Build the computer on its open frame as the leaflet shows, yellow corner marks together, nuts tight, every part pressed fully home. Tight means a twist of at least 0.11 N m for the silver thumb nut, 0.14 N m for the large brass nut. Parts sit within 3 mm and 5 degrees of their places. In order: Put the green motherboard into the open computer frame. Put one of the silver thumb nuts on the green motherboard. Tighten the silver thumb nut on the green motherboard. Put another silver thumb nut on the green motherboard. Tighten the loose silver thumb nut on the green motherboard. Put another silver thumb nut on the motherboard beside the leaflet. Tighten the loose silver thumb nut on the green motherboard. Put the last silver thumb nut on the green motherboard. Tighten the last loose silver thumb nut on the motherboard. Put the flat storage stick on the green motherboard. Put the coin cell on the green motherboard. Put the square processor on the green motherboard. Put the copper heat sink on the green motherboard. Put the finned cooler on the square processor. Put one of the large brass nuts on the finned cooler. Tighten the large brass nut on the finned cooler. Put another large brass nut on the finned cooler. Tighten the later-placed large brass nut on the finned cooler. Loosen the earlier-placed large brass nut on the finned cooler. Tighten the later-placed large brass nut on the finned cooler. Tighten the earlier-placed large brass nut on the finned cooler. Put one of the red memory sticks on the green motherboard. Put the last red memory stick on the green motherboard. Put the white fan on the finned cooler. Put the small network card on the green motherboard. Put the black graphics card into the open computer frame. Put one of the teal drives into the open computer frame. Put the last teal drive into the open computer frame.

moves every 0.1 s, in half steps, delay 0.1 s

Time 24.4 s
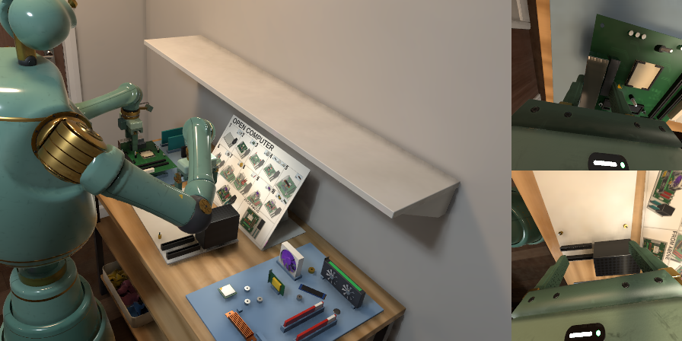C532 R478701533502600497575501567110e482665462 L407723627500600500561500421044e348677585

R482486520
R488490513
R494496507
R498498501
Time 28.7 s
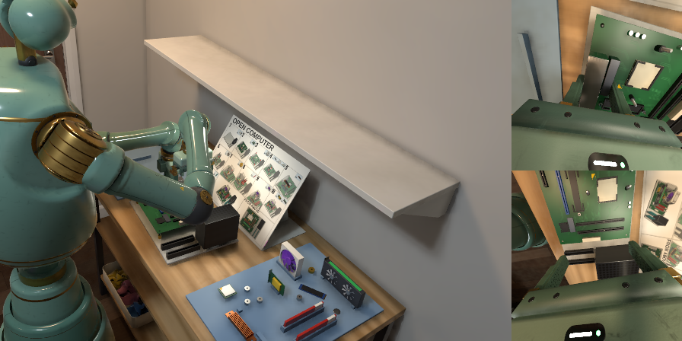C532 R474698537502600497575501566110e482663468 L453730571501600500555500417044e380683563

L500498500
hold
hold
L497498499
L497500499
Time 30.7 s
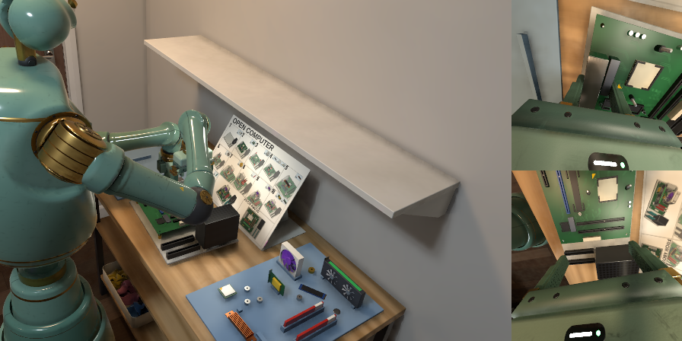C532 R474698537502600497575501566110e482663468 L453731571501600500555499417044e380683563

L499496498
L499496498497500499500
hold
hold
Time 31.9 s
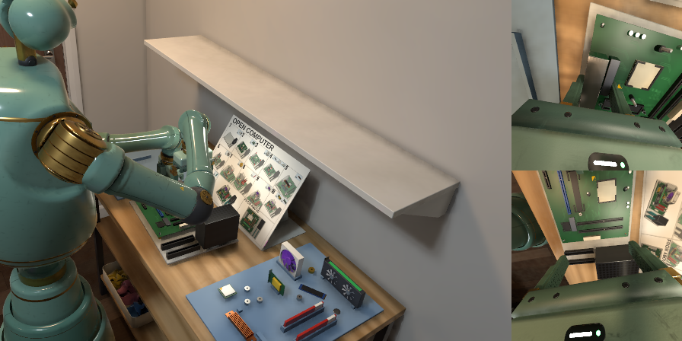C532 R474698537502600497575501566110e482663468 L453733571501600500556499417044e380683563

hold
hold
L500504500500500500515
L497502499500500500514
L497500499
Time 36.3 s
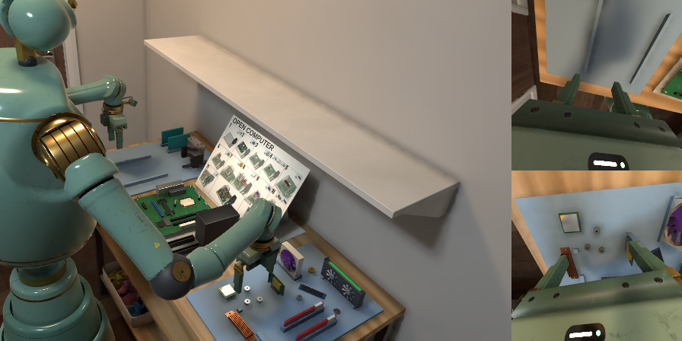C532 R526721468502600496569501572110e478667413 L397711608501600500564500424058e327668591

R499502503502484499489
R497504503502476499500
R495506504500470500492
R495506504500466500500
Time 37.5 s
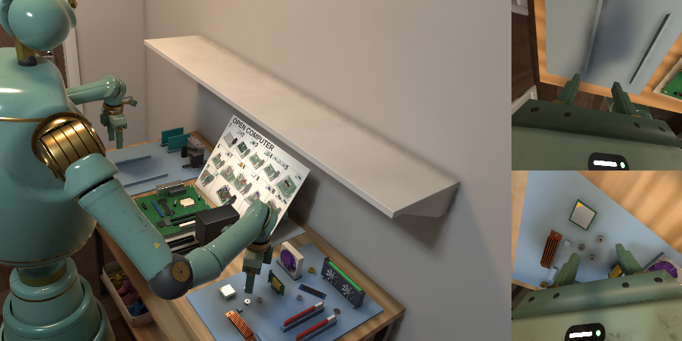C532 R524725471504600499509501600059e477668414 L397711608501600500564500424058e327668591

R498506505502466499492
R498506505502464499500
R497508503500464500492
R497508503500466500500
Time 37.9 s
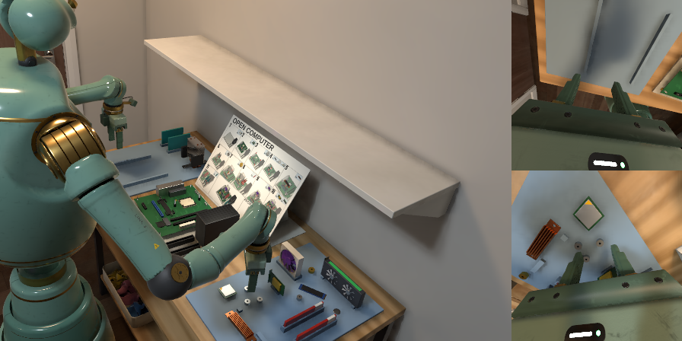C532 R523726472504600500482500598043e476669415 L397711608501600500564500423058e327668591

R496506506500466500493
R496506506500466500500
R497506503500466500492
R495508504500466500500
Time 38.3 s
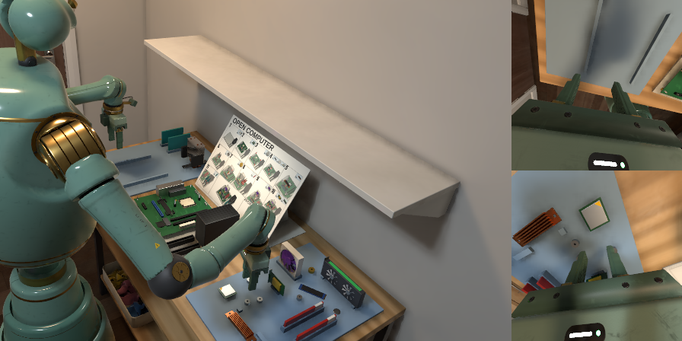C532 R522728473503600501457500590028e476670416 L397711608501600500564500424058e327668591

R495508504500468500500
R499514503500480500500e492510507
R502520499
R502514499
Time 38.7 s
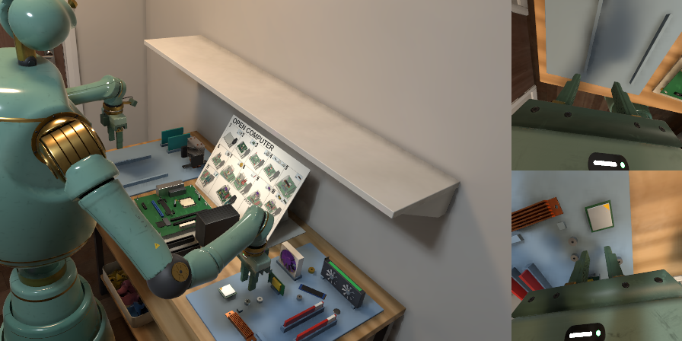C532 R521731474503600502440500580028e476671417 L397711608501600500564500423058e327668591

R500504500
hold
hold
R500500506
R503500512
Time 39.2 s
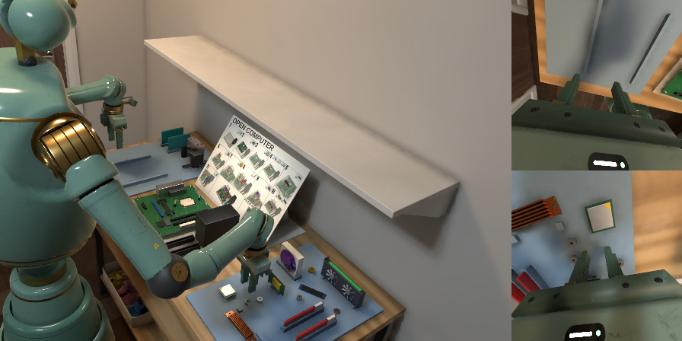C532 R521732474503600502441500580028e475671417 L397711608501600500564500424058e327668591

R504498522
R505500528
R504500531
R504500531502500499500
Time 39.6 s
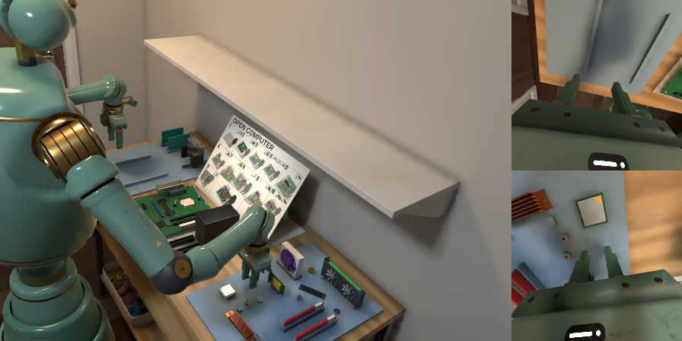C532 R522732478503600502441500580028e476672422 L397711608501600500564500424058e327668591

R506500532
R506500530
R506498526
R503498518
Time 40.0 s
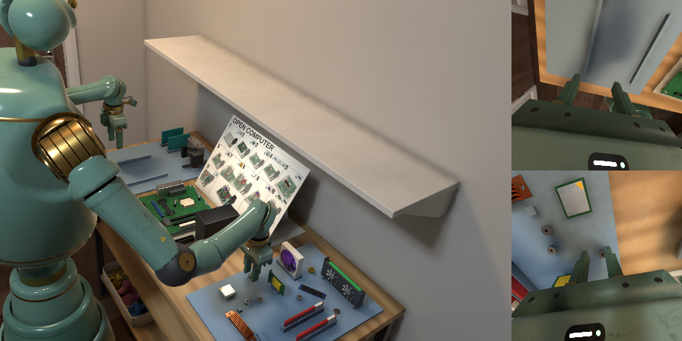C532 R524733485503600502441500580028e477673428 L397711608501600500564500423058e327668591

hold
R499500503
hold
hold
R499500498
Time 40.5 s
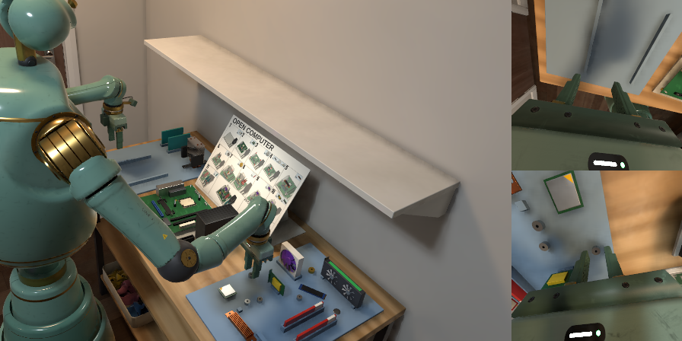C532 R524733488503600502441500580028e478673431 L397711608501600500564500423058e327668591

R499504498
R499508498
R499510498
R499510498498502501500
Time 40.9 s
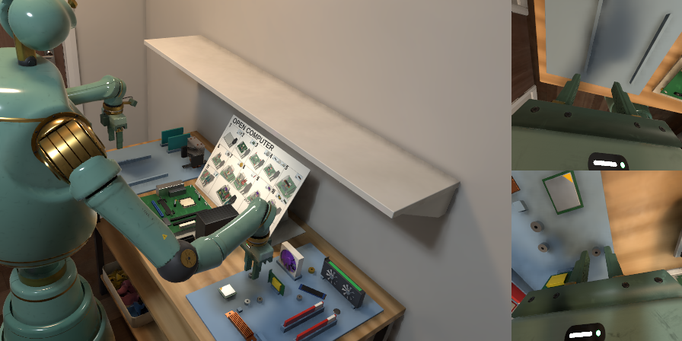C532 R524734487503600503441500580028e478673431 L397711608501600500564500424058e327668591

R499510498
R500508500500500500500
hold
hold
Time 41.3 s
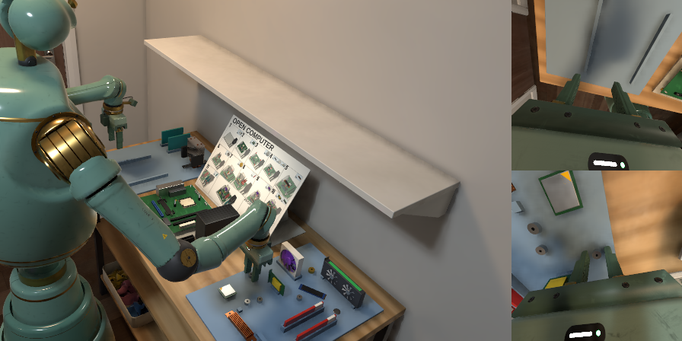C532 R524736487503600502441500581028e477674432 L397711608501600500564500424058e327668591

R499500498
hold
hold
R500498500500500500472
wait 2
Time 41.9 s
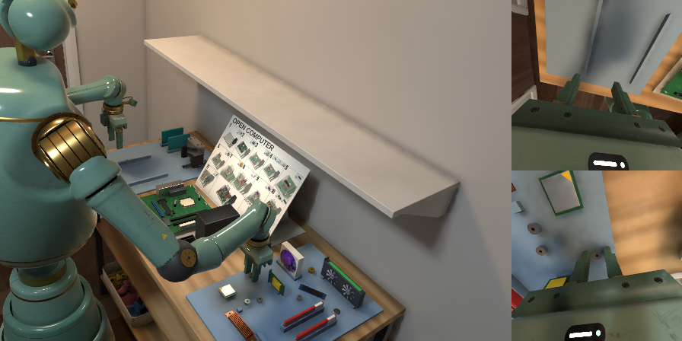C532 R524736487503600502441500581014e477674431 L397711608501600500564500423058e327668591

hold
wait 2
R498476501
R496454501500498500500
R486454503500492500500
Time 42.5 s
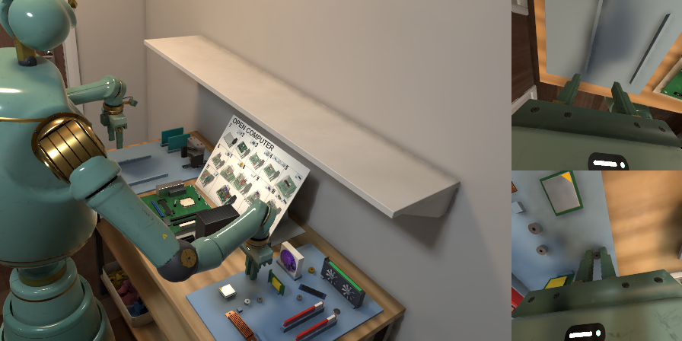C532 R524734487503600502441500581014e478673431 L397711608501600500564500424058e327668591

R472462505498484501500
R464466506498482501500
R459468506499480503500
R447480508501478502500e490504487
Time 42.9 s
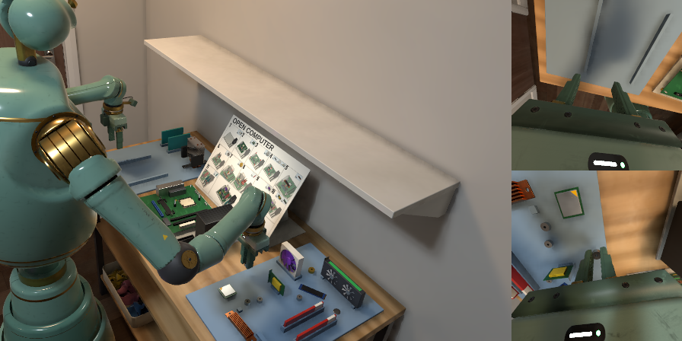C532 R519725488504600502434501575014e479672427 L397711608501600500564500424058e327668591

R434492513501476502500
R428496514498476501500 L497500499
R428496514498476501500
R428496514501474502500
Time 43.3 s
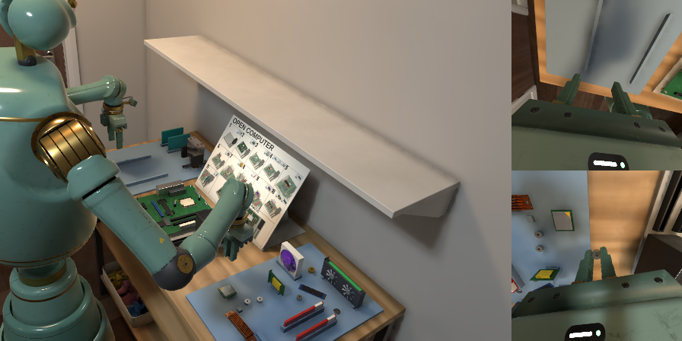C532 R505722491503600502422501562014e476673424 L397711608501600500564500424058e327668591

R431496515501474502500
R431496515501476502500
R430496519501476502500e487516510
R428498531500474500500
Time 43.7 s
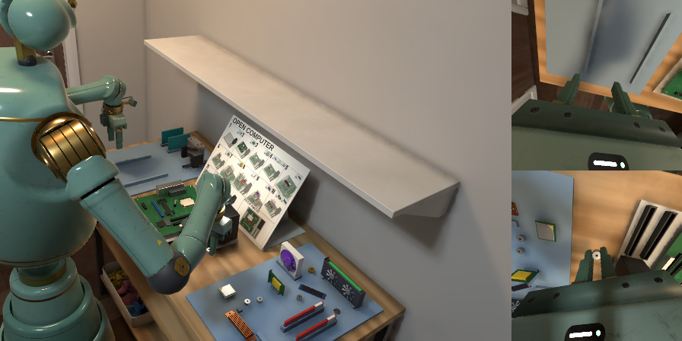C532 R490721494502600503411501546014e474674423 L397711608501600500564500424058e327668591

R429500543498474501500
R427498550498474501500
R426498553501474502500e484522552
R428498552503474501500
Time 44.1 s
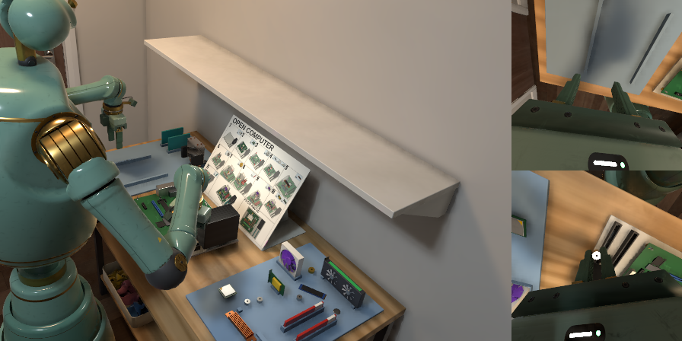C532 R473721502501600502404501527014e472678431 L397711608501600500564500424058e326668591

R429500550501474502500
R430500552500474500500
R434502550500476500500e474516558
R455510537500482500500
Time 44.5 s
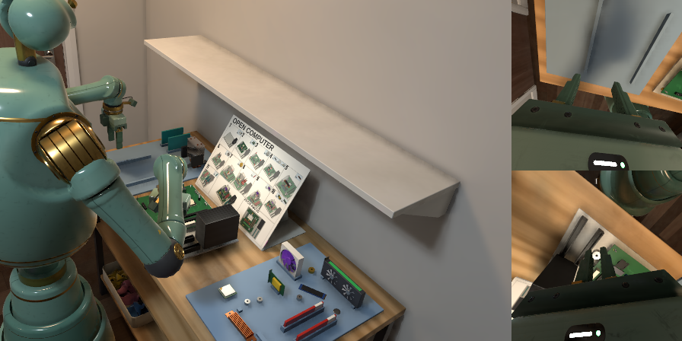C532 R458721513500600503400500507014e468682443 L397711608501600500564500424058e326668591

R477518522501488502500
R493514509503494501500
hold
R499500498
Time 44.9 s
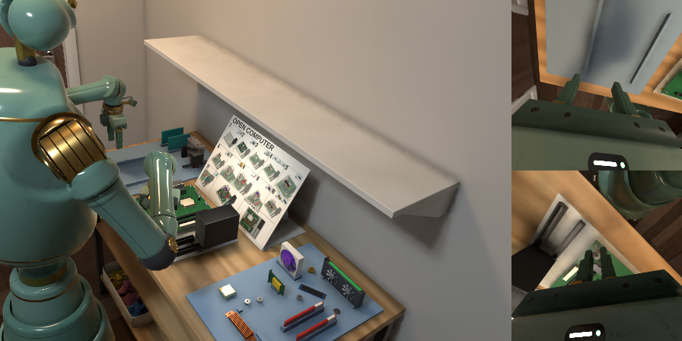C532 R451724519500600503400500497014e463685449 L397711608501600500564500423058e326668591

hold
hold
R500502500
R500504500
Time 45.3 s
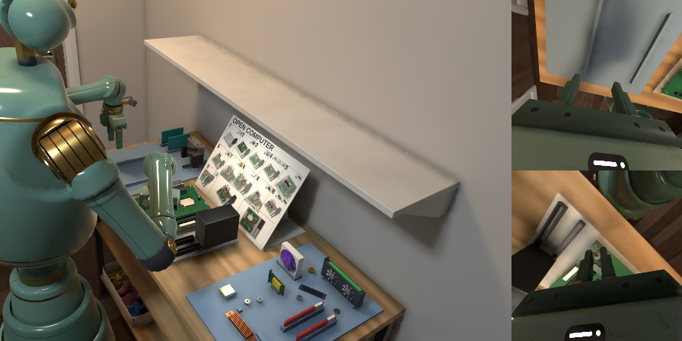C532 R451724519500600503400500497014e463685449 L397711608501600500564500424058e326668591

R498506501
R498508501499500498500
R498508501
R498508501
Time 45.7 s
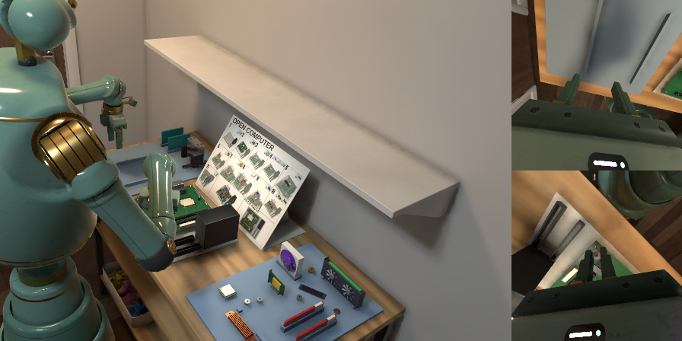C532 R451726519500600503400500497014e462685449 L397711608501600500564500424058e326668591

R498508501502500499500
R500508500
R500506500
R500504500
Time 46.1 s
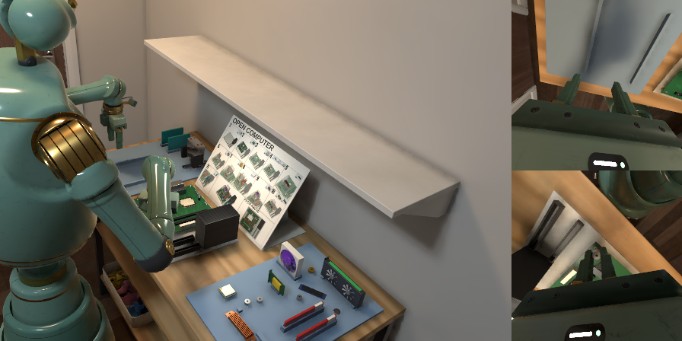C532 R451728519501600504400501497014e462686448 L397711608501600500564500423058e326668591

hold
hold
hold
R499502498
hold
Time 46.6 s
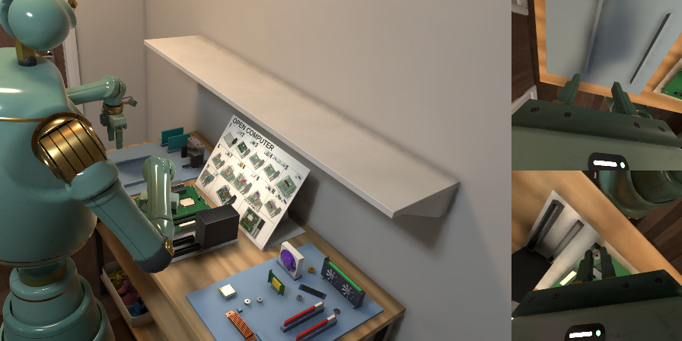C532 R451728519501600504400501497014e461686448 L397711608501600500564500423058e326668591

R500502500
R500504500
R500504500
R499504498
